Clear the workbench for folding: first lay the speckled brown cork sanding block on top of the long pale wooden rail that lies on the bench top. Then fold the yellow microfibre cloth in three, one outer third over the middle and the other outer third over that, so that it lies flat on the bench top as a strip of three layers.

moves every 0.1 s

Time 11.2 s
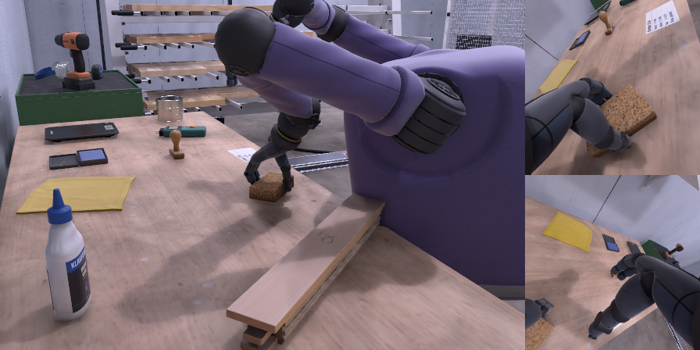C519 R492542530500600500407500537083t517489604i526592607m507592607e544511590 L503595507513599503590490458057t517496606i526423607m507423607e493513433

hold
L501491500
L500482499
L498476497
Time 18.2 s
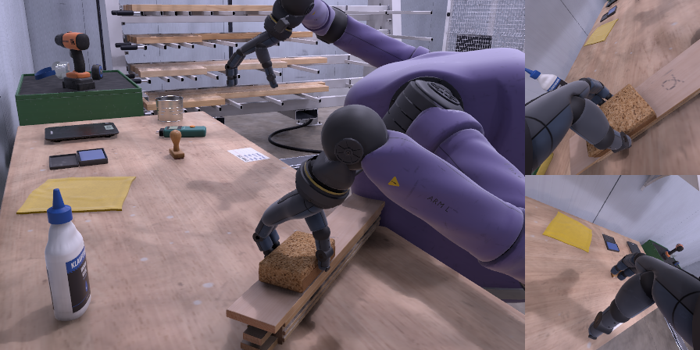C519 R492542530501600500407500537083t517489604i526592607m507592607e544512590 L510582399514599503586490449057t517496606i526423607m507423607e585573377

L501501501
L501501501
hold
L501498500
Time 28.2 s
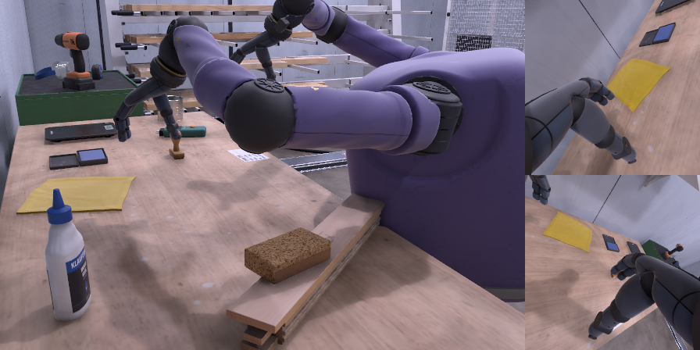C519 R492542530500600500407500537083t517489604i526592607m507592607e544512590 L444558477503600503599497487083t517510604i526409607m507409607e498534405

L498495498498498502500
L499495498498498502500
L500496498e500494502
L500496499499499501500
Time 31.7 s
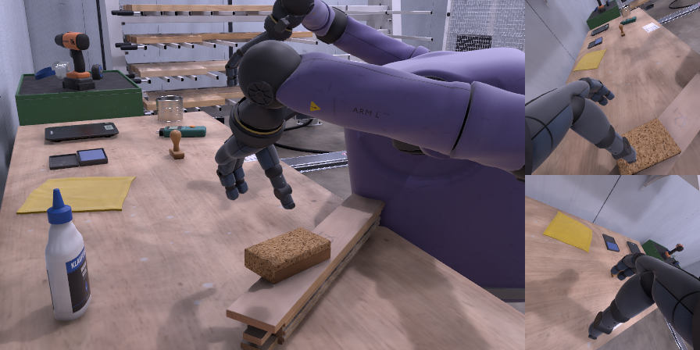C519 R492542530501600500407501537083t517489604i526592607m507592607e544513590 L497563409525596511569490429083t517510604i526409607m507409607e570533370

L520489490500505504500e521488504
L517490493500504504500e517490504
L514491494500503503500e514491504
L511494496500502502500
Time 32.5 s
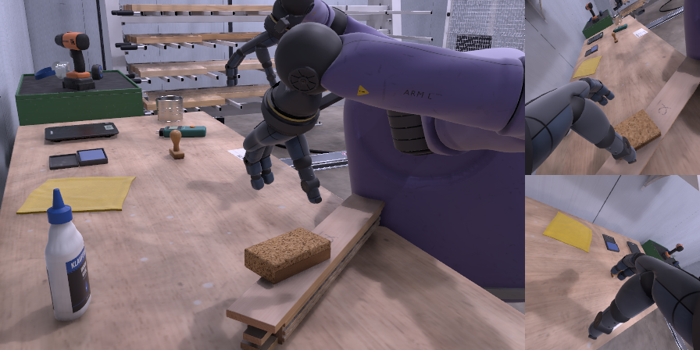C519 R492542530500600500407500537083t517489604i526592607m507592607e544513590 L506558404520598509564494423083t517510604i526409607m507409607e581528372

L501499501500500500500
hold
L502502500
L502507500
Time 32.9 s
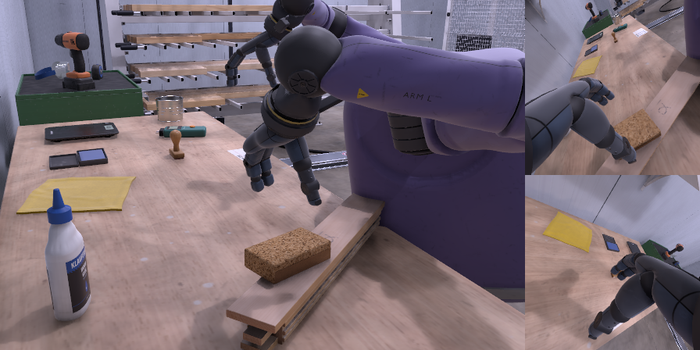C519 R492542530501600500407500537083t517489604i526592607m507592607e544513590 L506559404520598510564495424083t517510604i526409607m507409607e581528372

L503512500i500499500m500499500
L503515500
L503517500t500501500
L503518500500501501500
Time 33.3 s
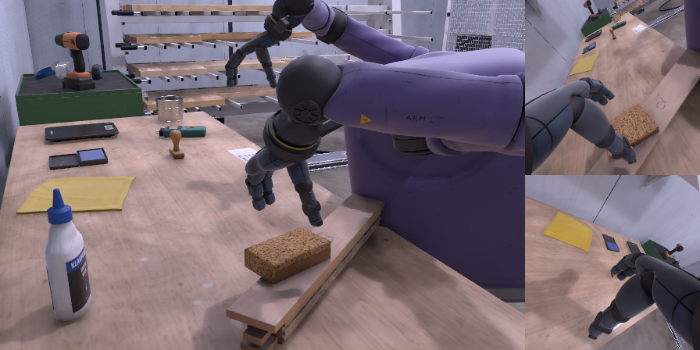C519 R492542530501600500407500537083t517489604i526592607m507592607e544513590 L506567404520598510564495423083t517511604i526408607m507408607e583529372

L503519500
L502520500
L501520501
L501519501
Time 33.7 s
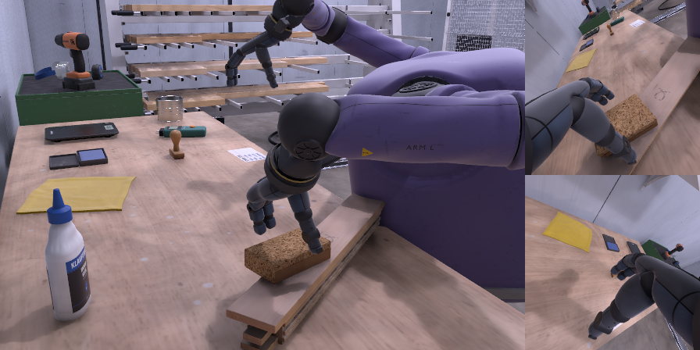C519 R492542530501600500407500537083t517489604i526592607m507592607e544513590 L507575404519598510564495423083t517511604i526408607m507408607e583531372

L502517500
L502513500
L502508500
hold
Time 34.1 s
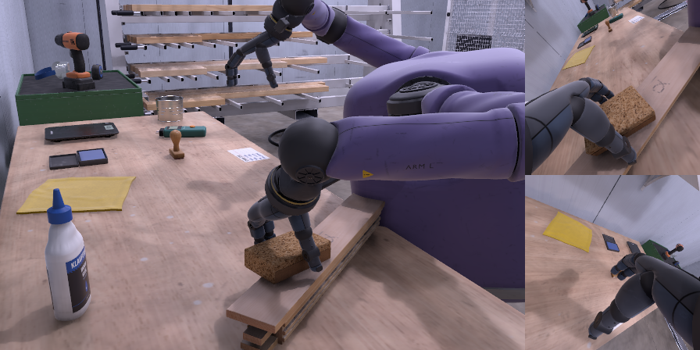C519 R492542530501600500407500537083t517489604i526592607m507592607e544513590 L507582404519598510564495423083t517511604i526408607m507408607e583532372

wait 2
Lt500494502i500505500m500505500
hold
Lt500495501
Lt500496501m500501500
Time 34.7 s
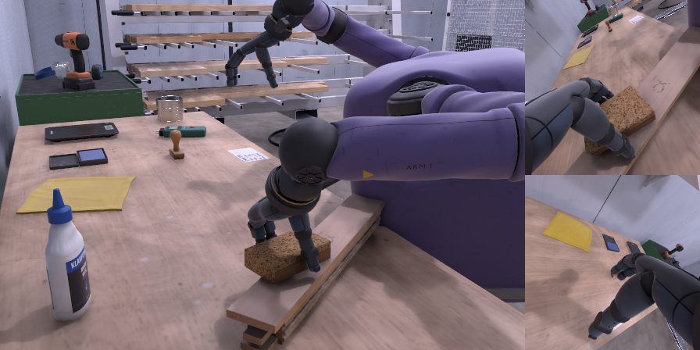C519 R492542530501600500407500537083t517489604i526592607m507592607e544513590 L507582404519598509564495423077t517505606i526413607m507413607e583532372

Lt500491502i500506501m500503501
Lt500501500i500501500m500501500
Lt500498500i500504500m500504500
Lt500501498i500503499m500503499
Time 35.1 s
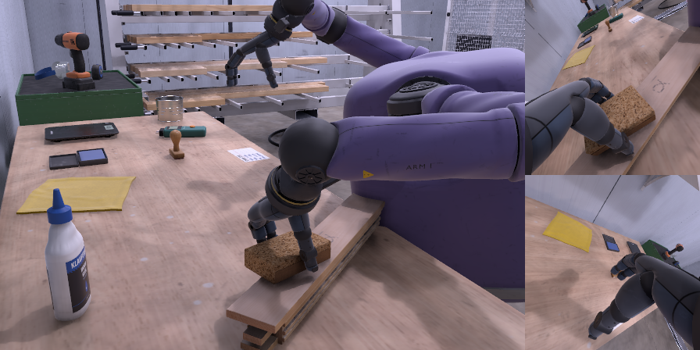C519 R492542530501600500407500537083t517489604i526592607m507592607e544513590 L507582404519598509564495423071t517502607i526416607m507416607e583532372

Lt500499499i500504499m500504499
Li500499500m500499500
Lt500496500i500504500m500503500
Lt500499500i500501500m500501500
Lt500498500m500501500
Lt500492500i500505500m500503500
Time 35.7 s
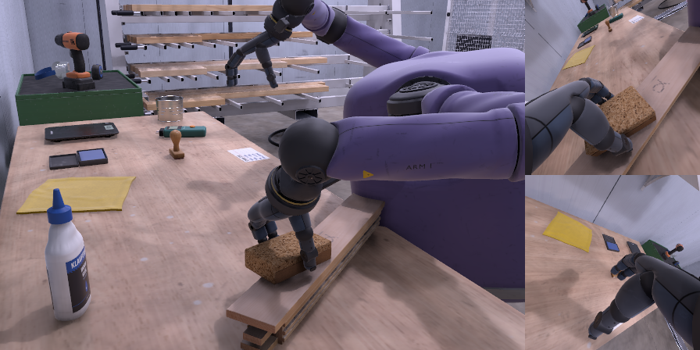C519 R492542530501600500407500537083t517489604i526592607m507592607e544513590 L507582404519598509564495423064t517500606i526420606m507420606e583532372

Lt500497500i500503500m500502500
Lt500490500i500508500m500505500
Lt501484500i500513499m500507500
Lt501485500i500512499m500506500
Lt501483500i500513499m500506500
Lt501482499m500506500
Lt501481498i500515498m500508499
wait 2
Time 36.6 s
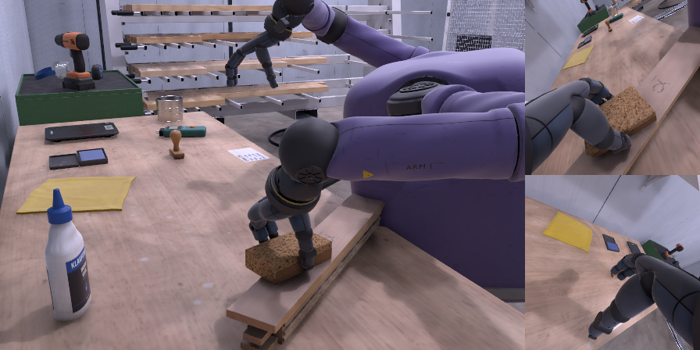C519 R492542530501600500407500537083t517489604i526592607m507592607e544513590 L507582404519598509564495423057t517495606i526423606m507423606e583532372

hold
hold
L502495500500498500500
L503492499500495500500
L504494499500493500500
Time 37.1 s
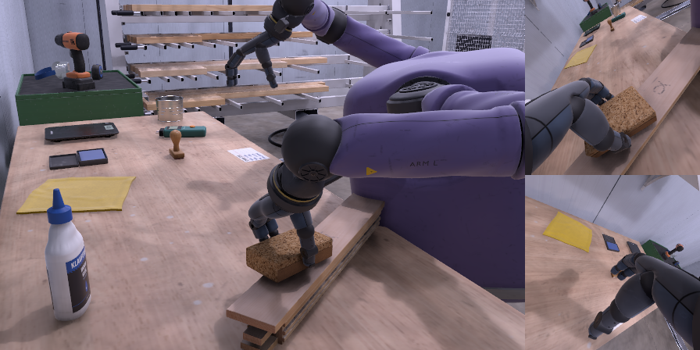C519 R492542530501600500407500537083t517489604i526592607m507592607e544513590 L507580403519598510566495425057t517496605i526423606m507423606e585532373

L505497498500492500500
L505498497500491500500
L505498497500491500500
L505498497500491500500
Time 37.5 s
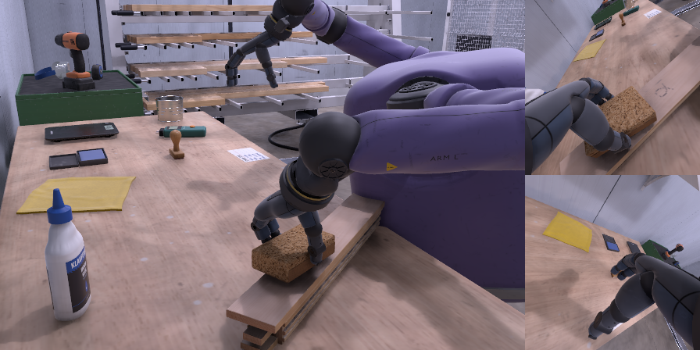C519 R492542530501600500407500537083t517489604i526592607m507592607e544513590 L509580402518598512575495434057t517496605i526423606m507423606e590530374

L505497497500491500500
L505497497500491500500
L505498497500492500500
L504500497500493500500
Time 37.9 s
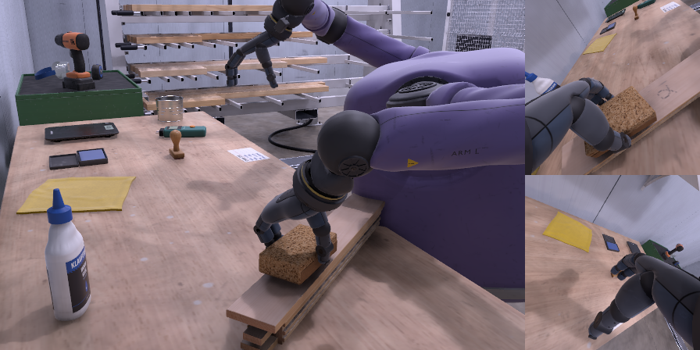C519 R492542530501600500407500537083t517489604i526592607m507592607e544513590 L510580401516598515584495445057t517496605i526423606m507423606e594529377

L502502498500495500500
L501501499500497500500
hold
hold
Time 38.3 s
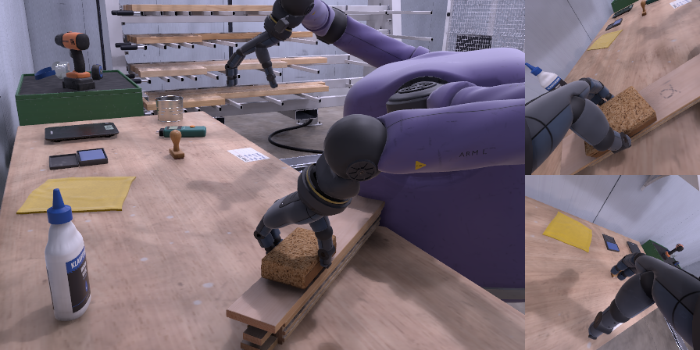C519 R492542530501600500407500537083t517489604i526592607m507592607e544513590 L510581400515598516587495450057t517496605i526423606m507423606e595528377

hold
L502499501
L502500501
L501501501
L501502501
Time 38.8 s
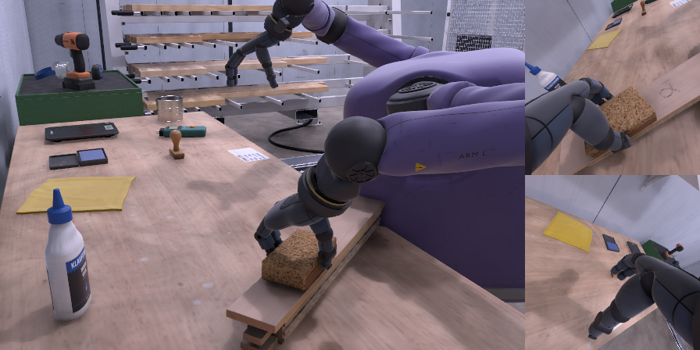C519 R492542530501600500407500537083t517489604i526592607m507592607e544513590 L510581400515598516586495450057t517496605i526423606m507423606e595528377

L501501501
L501500501
L501500501
L501501501
L501498500
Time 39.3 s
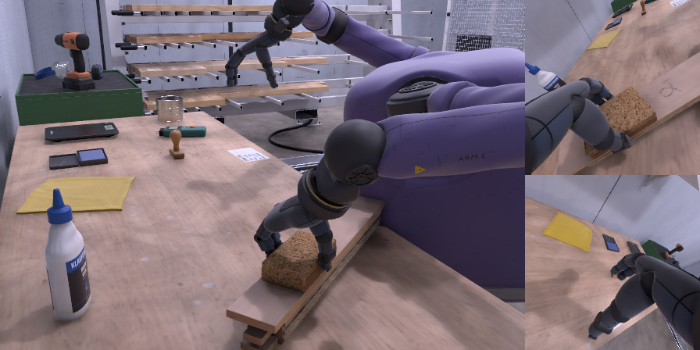C519 R492542530500600500407500537083t517489604i526592607m507592607e544513590 L510582400515598516587495450057t517496605i526424606m507424606e595528377

L501498501
L501499501
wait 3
Lt500480499i500512499m500506500
Lt500491500i500506500m500503500
Lt500501500i500499500m500499500
Lt500503500i500498500m500498500
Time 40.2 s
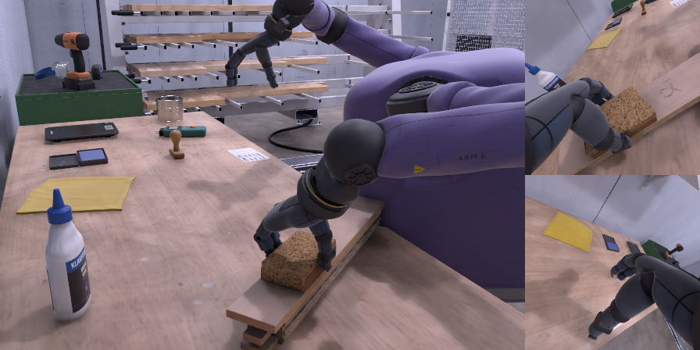C519 R492542530501600500407500537083t517489604i526592607m507592607e544513590 L510582400515598516587495450059t517497605i526423606m507423606e595528377

Lt500503500i500497500m500497500
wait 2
Lt500505500i500495500m500495500
hold
Lt500503500
Li500499500m500499500
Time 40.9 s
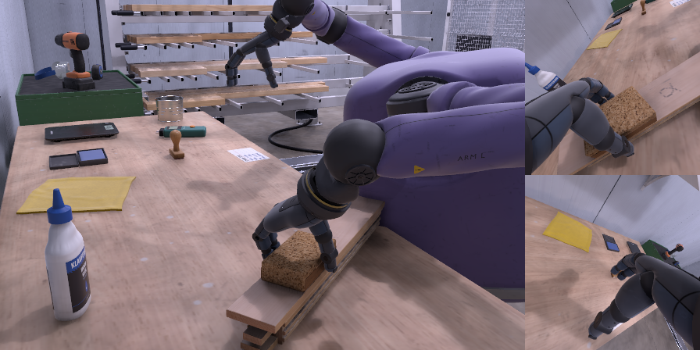C519 R492542530501600500407500537083t517489604i526592607m507592607e544513590 L510582400515598516586495450072t516504605i526416606m507416606e595528377

L501497501t500505499i500495500m500495500
L501496501t500503500i500499500m500499500
L502493501t500506499i500494500m500494500
L503489500
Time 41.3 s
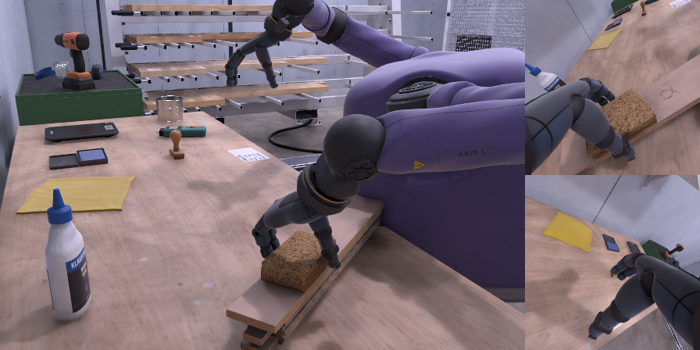C519 R492542530501600500407500537083t517489604i526592607m507592607e544513590 L510580400515598516586495450081t516509605i526412606m507412606e595528377

L503484500
L502480500i500498500m500498500
L500477501
L499477501e496499499
